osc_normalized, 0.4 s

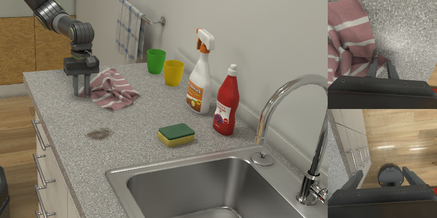R 612 113 1051, 0 0 -100, 0 -100 0, 110. L 534 469 924, 0 0 -100, 0 -100 0, 25. Camera 1968 67 1643, -79 40 -46, 41 91 9

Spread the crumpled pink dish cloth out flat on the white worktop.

[0.001, 0.003, 0.000, 0.000, 0.000, 0.000, -1.00, 0.000, 0.029, 0.000, -0.005, -0.004, 0.008, 0.73]
